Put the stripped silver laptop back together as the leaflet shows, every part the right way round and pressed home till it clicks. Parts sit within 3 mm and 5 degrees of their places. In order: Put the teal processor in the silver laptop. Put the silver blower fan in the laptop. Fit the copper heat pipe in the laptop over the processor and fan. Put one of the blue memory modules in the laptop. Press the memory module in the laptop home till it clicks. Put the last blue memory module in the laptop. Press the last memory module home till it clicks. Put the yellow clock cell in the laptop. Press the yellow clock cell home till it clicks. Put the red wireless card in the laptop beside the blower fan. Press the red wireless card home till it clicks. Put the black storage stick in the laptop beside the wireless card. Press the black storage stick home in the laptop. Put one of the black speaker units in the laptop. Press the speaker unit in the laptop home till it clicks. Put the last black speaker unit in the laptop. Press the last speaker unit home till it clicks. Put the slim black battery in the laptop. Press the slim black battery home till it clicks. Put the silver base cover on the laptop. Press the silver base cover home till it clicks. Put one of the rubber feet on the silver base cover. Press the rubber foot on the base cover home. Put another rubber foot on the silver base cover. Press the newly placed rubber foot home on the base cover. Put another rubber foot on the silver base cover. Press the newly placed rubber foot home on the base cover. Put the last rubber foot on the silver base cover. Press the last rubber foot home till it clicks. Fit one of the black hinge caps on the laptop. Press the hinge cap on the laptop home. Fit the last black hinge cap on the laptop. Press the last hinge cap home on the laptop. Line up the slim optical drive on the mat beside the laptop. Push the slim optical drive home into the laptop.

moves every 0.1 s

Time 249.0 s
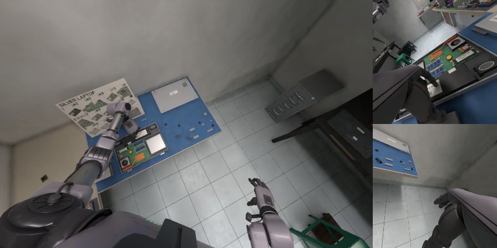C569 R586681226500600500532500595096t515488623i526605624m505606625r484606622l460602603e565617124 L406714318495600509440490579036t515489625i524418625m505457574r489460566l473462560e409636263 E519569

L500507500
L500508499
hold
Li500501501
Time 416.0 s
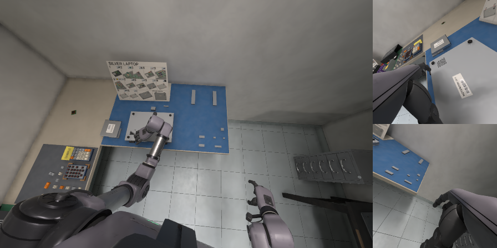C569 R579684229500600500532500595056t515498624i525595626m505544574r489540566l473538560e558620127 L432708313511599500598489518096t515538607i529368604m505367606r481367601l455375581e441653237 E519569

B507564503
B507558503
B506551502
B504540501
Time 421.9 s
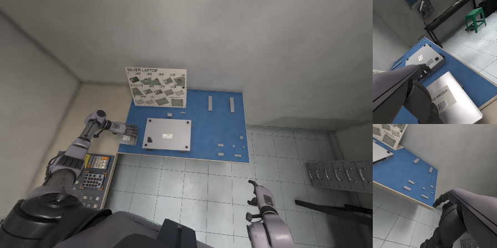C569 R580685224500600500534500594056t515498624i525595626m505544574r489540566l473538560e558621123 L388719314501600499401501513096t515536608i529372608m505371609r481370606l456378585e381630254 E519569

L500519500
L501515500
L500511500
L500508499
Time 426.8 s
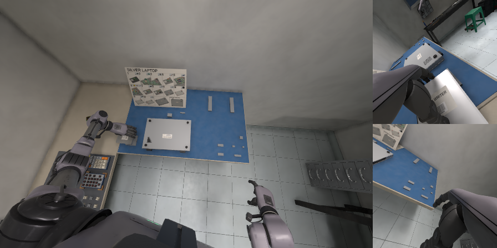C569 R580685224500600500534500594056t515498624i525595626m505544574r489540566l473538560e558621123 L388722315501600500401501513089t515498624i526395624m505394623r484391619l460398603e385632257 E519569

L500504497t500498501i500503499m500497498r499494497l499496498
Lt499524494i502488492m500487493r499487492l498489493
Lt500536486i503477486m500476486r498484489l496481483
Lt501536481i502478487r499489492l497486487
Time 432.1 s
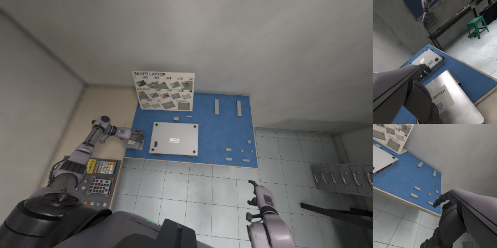C569 R583688226500600500532500595056t515498624i525595626m505544574r489540566l473538560e563625124 L401726304515599498402515513096t515536608i529372609m505371609r482371606l456378586e385637247 E519569

L498510502
L499508501
L500505500
hold
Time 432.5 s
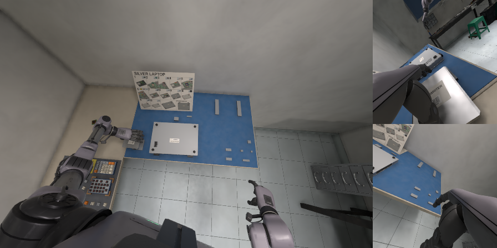C569 R583688226500600500532500595056t515498624i525595626m505544574r489540566l473538560e563625124 L401729305516599498402516513096t515536608i529372609m505371609r482371606l456378586e389638251 E519569

hold
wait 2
Lt500496502i500504503m500503503r500503503l500502502
Lt500494506i499508506m500507506r501507506l501505505
Lt500490508i499510508m500510508r501509508l502507508
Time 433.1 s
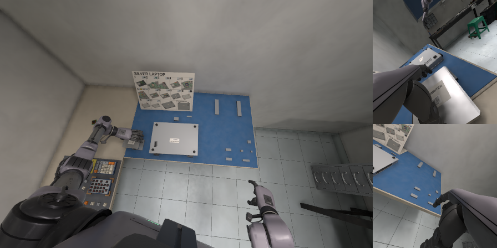C569 R583688226500600500532500595056t515498624i525595626m505544574r489540566l473538560e563625124 L400729305516599498402516513096t515532611i528376612m505374612r482374609l456380588e389638251 E519569

Lt500489507i499510508m500511508r501510508l502508508
Lt500497503i499510507m500511507r501511507l502509508
L501501500t500496502i500502500m500499499r500504502l501504504
Lm500497497
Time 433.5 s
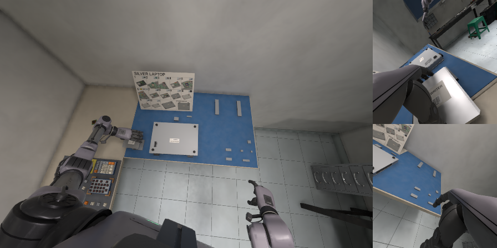C569 R584688226500600500532500595056t515498624i525595626m505544574r489540566l473538560e563625124 L401729305516599498402516513096t515530614i527383618m505383619r483384616l458390598e389638251 E519569

Lt499493504i500503501m500500499r500501500l500501500
Lt499491505r500501500l501503502
Lt499492504r500501500
Lt500492504i500504502m500502501
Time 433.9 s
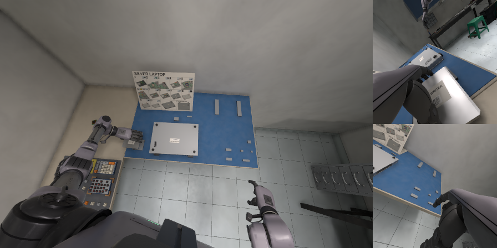C569 R583689226500600500532500595056t515498624i525595626m505544574r489540566l473538560e563625124 L400729305515599498402516513096t515526616i527383617m505383618r483383616l459394601e389638251 E519569

Lt500492504i500505502m500502501
Lt500490504i500506502m500503501
L501501499
Lt501489505i500506503
Lt501488505i500506503m500503501r500501501
L502500499t501487505i500507503
hold
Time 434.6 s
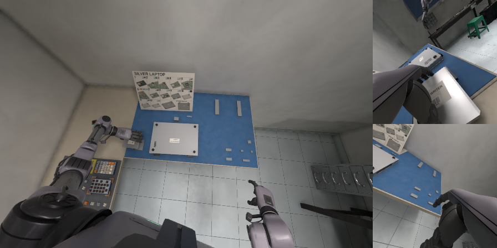C569 R583689226500600500532500595056t515498624i525595626m505544574r489540566l473538560e563625124 L400729305515599498402515513096t514525617i527384618m505384619r483383616l460396602e388638251 E519569

Lt501485506i500508504m500504502r500503501l500498498
L501500500t501484506i500509504m500505502r499504501
Lt501483507i500510504m500506502r499503501l500498499
Lt501481507i500511504r499502501
Lt501479507i500511504m500506502r499502501
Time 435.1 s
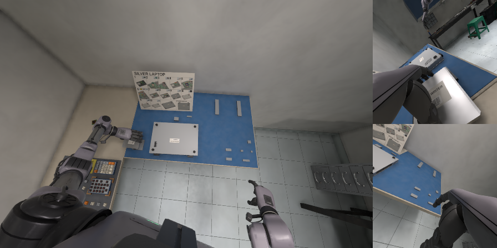C569 R583688226500600500532500595056t515498624i525595626m505544574r489540566l473538560e563625124 L400729305516599498402516513096t515524617i527384618m505384620r483384616l459394601e388638251 E519569

Li500511504r499503501
L501500500t502478507i500512504m500507502r499504501
Lt501477507i500513504r499504501
Li500514505m500508502r499504501
Lt501475508i500514505r499503501
L500499500t501474508i500515505m500509502r499503501
L500498500t501473508i500515505r499504501
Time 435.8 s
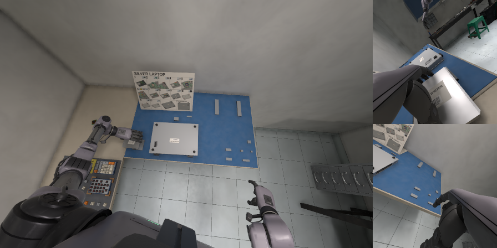C569 R583688226500600500532500595056t515498624i525595626m505544574r489540566l473538560e563625124 L400729305516599498402516513096t515524617i527384618m505384620r483384616l459394601e388638250 E519569

L500496500i500516505r499504502
L500496500t500472508i500516506m500510502r499504502
L500495500t500471508i500517506r499504502
L500496500t500470508i500518506m500511502r499506502
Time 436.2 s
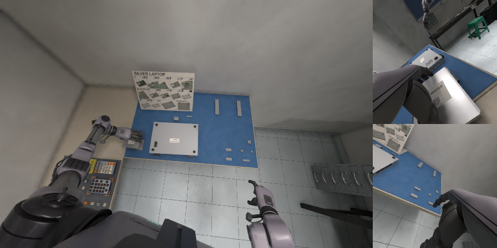C569 R583688226500600500532500595056t515498624i525595626m505544574r489540566l473538560e563625124 L400727305516599498402516513096t515523618i527384618m505384620r483384616l459394601e387638249 E519569

Lt501469508i500518506r499506502
L500499500t501468508i500519506m500512502r499507502
L500499500t501467508i500520506r499506502
Lt501466508i500520506r499506502
Lt502466508l499494495
hold
Lt501466508
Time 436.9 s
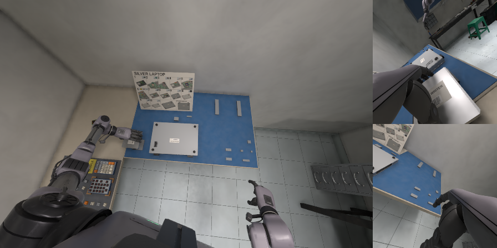C569 R583688226500600500532500595056t515498624i525595626m505544574r489540566l473538560e563625124 L400727305516599498402516513096t516523618i527384618m505384620r483384616l459391599e386637249 E519569

Ll499495496
Ll499495496
Lt500466508l499495495
Ll499496496
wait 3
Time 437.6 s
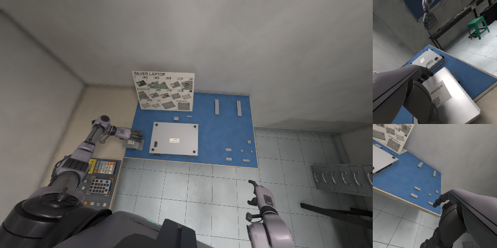C569 R583688226500600500532500595056t515498624i525595626m505544574r489540566l473538560e563625124 L400727305516599498402516513096t516522618i527384618m505384620r483384616l458387595e386637249 E519569

L500494500
L500488500500501501500
L501485500500503504500
L505486500500504506500
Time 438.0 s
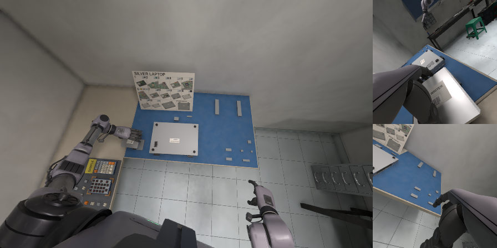C569 R583688226500600500532500595056t515498624i525595626m505544574r489540566l473538560e563625124 L401722305512599498402513515096t516522618i527384618m505384620r483384616l458387595e383636247 E519569

L507487500500504508500
L506489500500504508500
L503493500
hold
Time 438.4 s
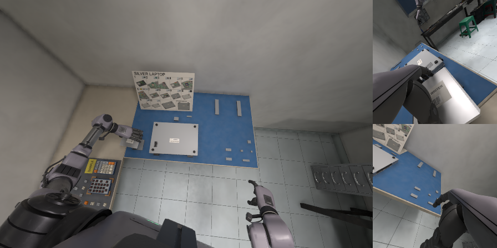C569 R583688226500600500532500595056t515498624i525595626m505544574r489540566l473538560e563625124 L402719305504600497402504519096t516522618i527384618m505384620r483384616l458387595e381635243 E519569

L500499500500500500500
hold
hold
hold
B500499495
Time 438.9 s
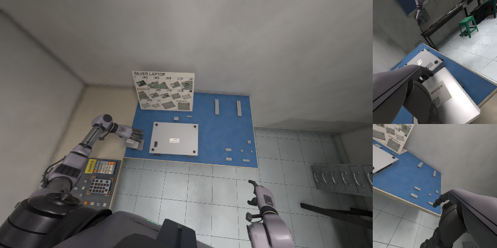C569 R583688226500600500532500595056t515498624i525595626m505544574r489540566l473538560e563625124 L402719305504600497402504520096t516522618i527384618m505384620r483384616l458387595e381635243 E519569

B500499487
B500498477
B500497468
B499495459
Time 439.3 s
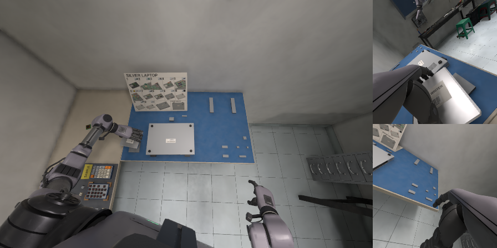C568 R590683222500600500534500594056t515498624i525595626m505544574r489540566l473538560e567619122 L411713305503600497403504522096t516522618i527384618m505384620r483384616l458386595e387629243 E519569

B499494450
B499494442
B499493435
B499493428
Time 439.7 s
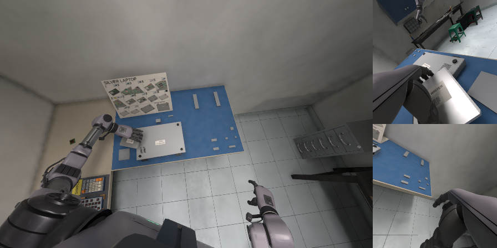C568 R583687230500600500532500595056t515498624i525595626m505544574r489540566l473538560e562623128 L402717309503600497402504520096t516522618i527384618m505384620r483384616l458386595e381634247 E519569

B499492423
B499492420
B499491418
B499491415
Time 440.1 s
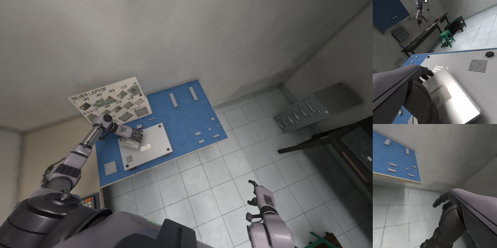C569 R583682222500600500537500593056t515498624i525595626m505544574r489540566l473538560e559618124 L406713311503600497403504525096t516522618i527384618m505384620r483384616l458386595e380629247 E519569

B499491412
B499491415
B498491417
B498491418
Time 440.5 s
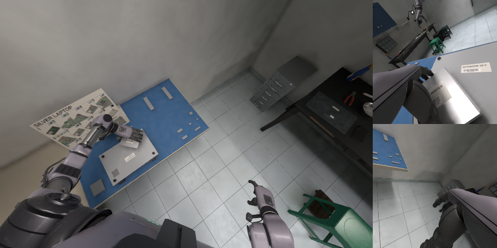C569 R586684222500600500535500594056t515498624i525595626m505544574r489540566l473538560e564620123 L408715307503600497403504523096t516522618i527384618m505384620r483384616l458386594e383631243 E519569

B499492422
B499493426
L500499501501500500500 B499493434
B499494440
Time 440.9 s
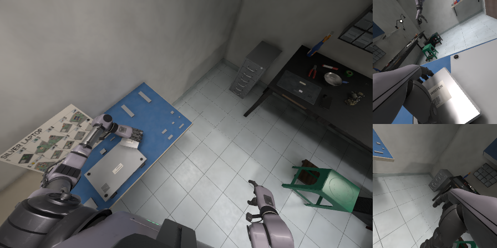C569 R584685222500600500532500595056t515498624i525595626m505544574r489540566l473538560e564621120 L404716302503600498402504520096t516522618i527384618m505384620r483384616l458386594e382632240 E519569

L500500499 B500494446
B500495454
B500496464
B499497473
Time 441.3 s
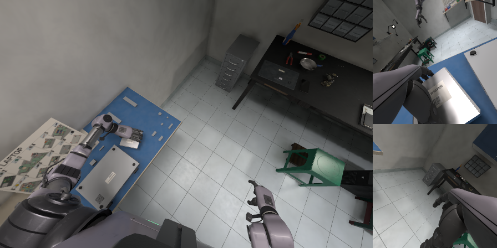C569 R583684225500600500533500594056t515498624i525595626m505544574r489540566l473538560e562620124 L403714306503600498402504521096t516522618i527384618m505384620r483384616l458386594e380631244 E519569

B500498483
B500499492
hold
hold
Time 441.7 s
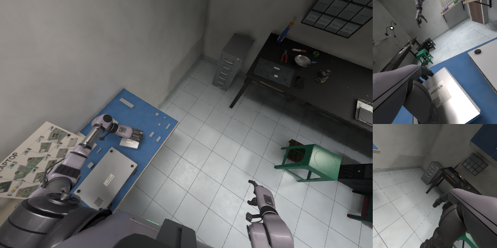C569 R586687227500600500532500595056t515498624i525595626m505544574r489540566l473538560e565623125 L405718306503600498402504520096t516522618i527384618m505384620r483384616l457385594e383634244 E519569

hold
hold
L504502494500505500500
L507504487500511500500
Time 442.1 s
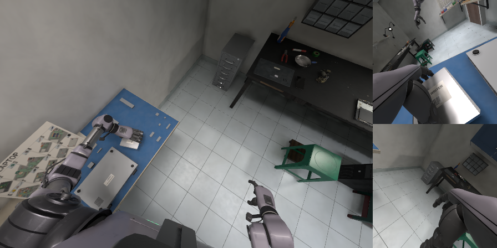C569 R586687227500600500532500595056t515498624i525595626m505544574r489540566l473538560e565623125 L406718304503600498403504524096t516522618i527384618m505384620r483384616l457385594e384634244 E519569

L510506483500514500500
L510506483500515501500
L511506482500515501500
L510506482500514500500
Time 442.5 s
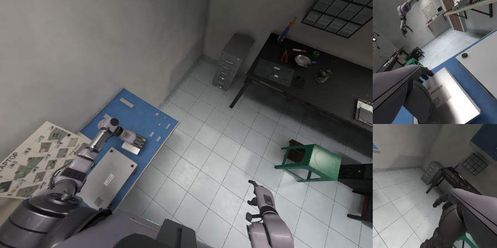C569 R586687227500600500532500595056t515498624i525595626m505544574r489540566l473538560e565623125 L410721297502600498410503544096t516522618i527384618m505384620r483384616l457385594e387638241 E519569

L508508482500512500500
L505509484500508500500
L502510486500504500500
L500510488
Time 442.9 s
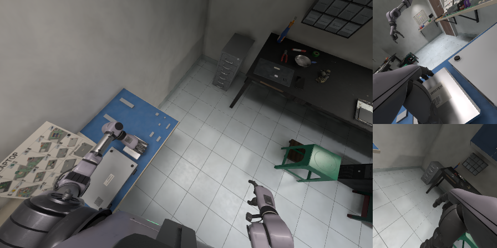C569 R586687227500600500532500595056t515498624i525595626m505544574r489540566l473538560e565623125 L412724291502600498415503553096t516522618i527384618m505384620r483384616l457385594e390640237 E519569

L499507493
hold
L500499501
hold
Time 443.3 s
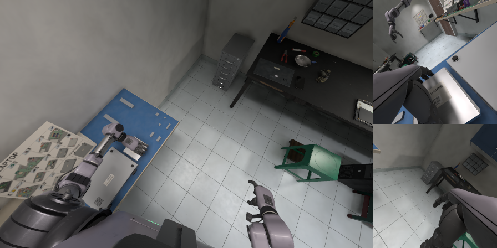C569 R586687227500600500532500595056t515498624i525595626m505544574r489540566l473538560e565623125 L412726290502600498415503553096t516522618i527384618m505384620r483384616l457385594e390641236 E519569

hold
hold
hold
L499500501
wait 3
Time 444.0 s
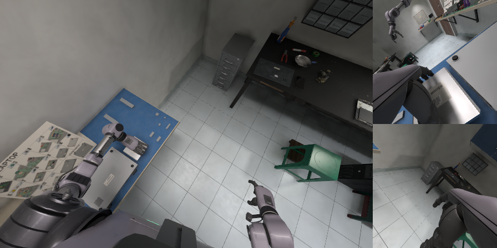C569 R586687227500600500532500595056t515498624i525595626m505544574r489540566l473538560e565623125 L412726290502600498415503553096t516522618i527384618m505384620r483384616l457385594e390641237 E519569

L499500497499501501500
L497500494
L496501492
L496500493
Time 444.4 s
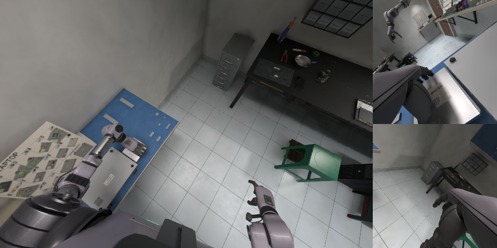C569 R586687227500600500532500595056t515498624i525595626m505544574r489540566l473538560e565623125 L410726287501600497416503554096t516522618i527384618m505384620r483384616l457385594e390641235 E519569

L497500495
L498499496
L498499497
L498499497
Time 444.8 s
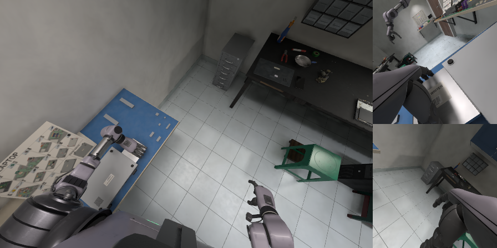C569 R586687227500600500532500595056t515498624i525595626m505544574r489540566l473538560e565623125 L410726286501600497416503554096t516522618i527384618m505384620r483384616l457385594e388640234 E519569

L498500498
hold
hold
hold
L497499496
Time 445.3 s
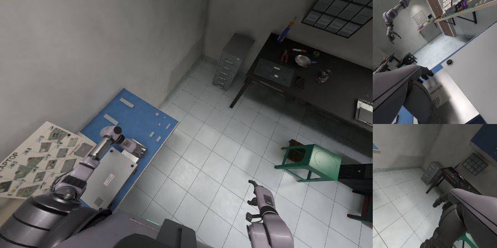C569 R586687227500600500532500595056t515498624i525595626m505544574r489540566l473538560e565623125 L409726285501600497416503554096t516522618i527384618m505384620r483384616l457385594e388639234 E519569

L495499491
L493500488
L493500489
L493499489
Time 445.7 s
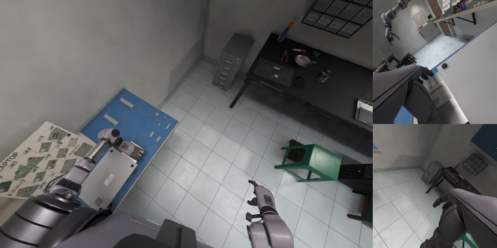C569 R586687227500600500532500595056t515498624i525595626m505544574r489540566l473538560e565623125 L407726281501600497416503554096t516522618i527384618m505384620r483384616l457385594e385637231 E519569

L493499489
hold
L498499498
hold
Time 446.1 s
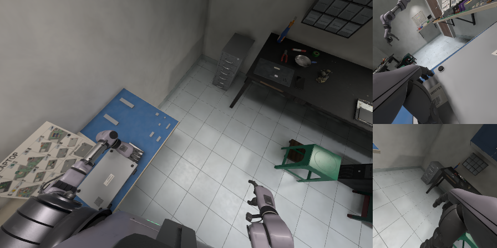C569 R586687227500600500532500595056t515498624i525595626m505544574r489540566l473538560e565623125 L405726278501600497416503554096t516522618i527384618m505384620r483384616l457385594e382635229 E519569

hold
L500500500t500479506i499511504m500509502r500504502
Lt500492503i499505502m500503501r500501501
Lt500501500i500500499m500499500r500500499l500499500
Lr500500499l500499499
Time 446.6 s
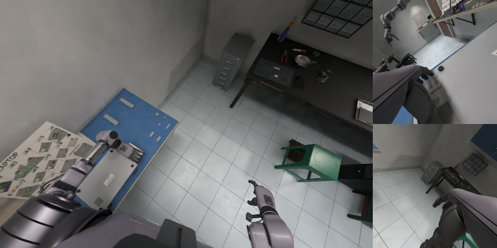C569 R586687227500600500532500595056t515498624i525595626m505544574r489540566l473538560e565623125 L405726278501600497416503554096t516524617i527383618m505383620r483383616l457385593e382635229 E519569

Lt500501500i500499500m500499499r500499499l500499499
Li500499500
Lt500503499i500497498m500497497r500496498l499498498
Lt500506493i501494495m500493494r499493495l499494494
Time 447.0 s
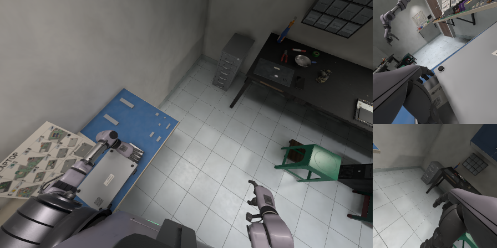C569 R586687227500600500532500595056t515498624i525595626m505544574r489540566l473538560e565623125 L405726278501600497416503554096t516525617i527382617m505382619r483382615l457384592e382635229 E519569

Lt500508492i501491492m500491492l499494493
Lt500507493i501491492m500493493r499493493l499495494
L500496500t500506495i501493493m500491492r499491491
L500490500i501495495r499492493l499497496
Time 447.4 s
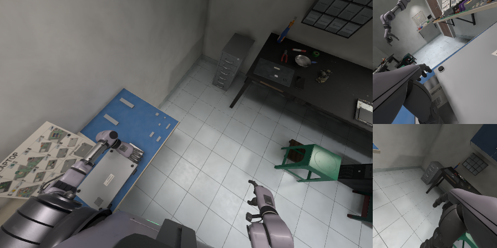C569 R586687227500600500532500595056t515498624i525595626m505544574r489540566l473538560e565623125 L405726278501600497416503554096t515535608i529371607m505371609r482372606l456377585e382635229 E519569

L500486502l499497496
L501486503
L506489509
L512492518
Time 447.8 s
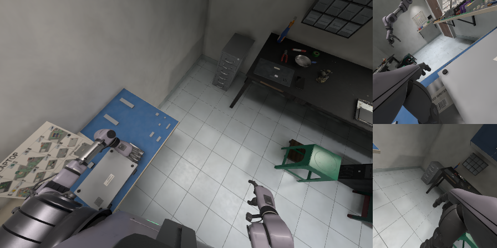C569 R586687227500600500532500595056t515498624i525595626m505544574r489540566l473538560e565623125 L406720280501600497416503554096t515537607i529368604m505367605r481367602l455375581e379632229 E519569

L516495525
L517496527
L516496525
L515496523
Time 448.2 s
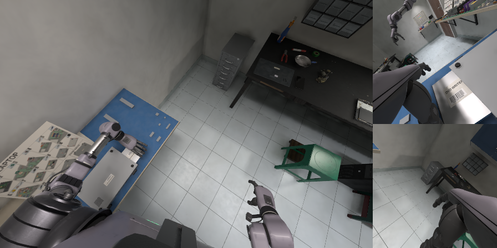C569 R586687227500600500532500595056t515498624i525595626m505544574r489540566l473538560e565623125 L412719289501600497416503554096t515537607i529368604m505367605r481367602l455374581e386638236 E519569

L509498515
L504499506
L500500501
hold
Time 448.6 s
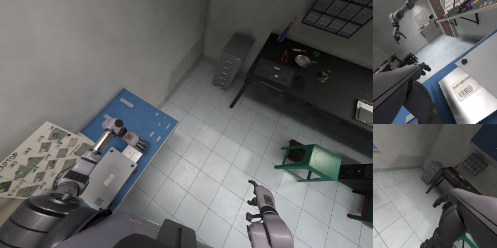C569 R586687227500600500532500595056t515498624i525595626m505544574r489540566l473538560e565623125 L415718294501600497416503554096t515537607i529368604m505367605r481367602l455374581e389640239 E519569

hold
Lt509495504i500499500m500499500
Lt537472511i500495498m500496501r500498499
Lt561434502i501493496m500487500r500496500l500501501
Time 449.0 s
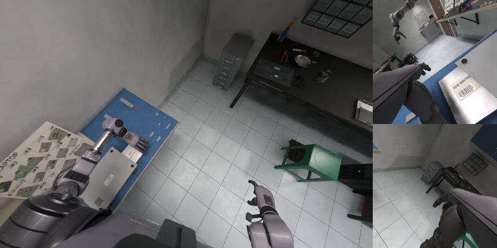C569 R586687227500600500532500595056t515498624i525595626m505544574r489540566l473538560e565623125 L415718294501600497416503554096t530529613i529366604m505365605r481367602l455374581e389640239 E519569

Lt553402479i501494496m500483496r499491497l500502502
Lt509393459i500496497m500487496r499492497l501502503
Lt481426466i500497497m500497500r500496499l501502503
Lt477465484i500497497
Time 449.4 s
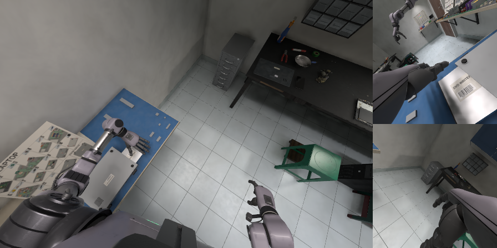C569 R586687227500600500532500595056t515498624i525595626m505544574r489540566l473538560e565623125 L415718294501600497416503554051t580419584i530359599m505347602r480357599l455376584e389640239 E519569

Lt488492498i500504504m500505505r500501501l500501501
Lt494508509i497526522m500530519r502515511l501502502
Lt488523513i494559531m500581513r505556520l506525516
Lt478536510i492580520m500596478r508591493l514567511
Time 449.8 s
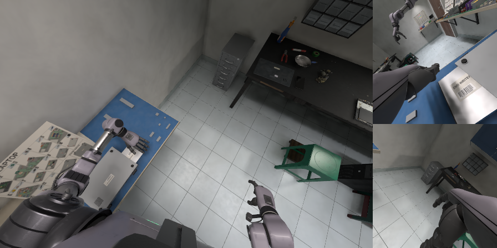C569 R586687227500600500532500595056t515498624i525595626m505544574r489540566l473538560e565623125 L415718294501600497416503554018t560405582i528374613m505370619r481368608l456380588e389640239 E519569

Lt467543498i494563505m500567451r506579458l516578476
Lt473533495r503541453l510551458
Lt485518494i499511498m500504483l503516467
Lt493507497i500505499
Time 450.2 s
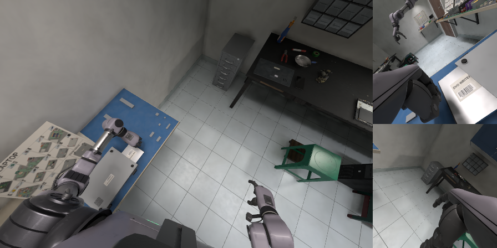C569 R586687227500600500532500595056t515498624i525595626m505544574r489540566l473538560e565623125 L415718294501600497416503554000t525453583i521448626m505456576r489460572l473462563e389640239 E519569

Lt496503497i500504499r500500494l500500496
L502500503501500500500t498502498i500504499
L506501508502500501500
L508504510502500501500
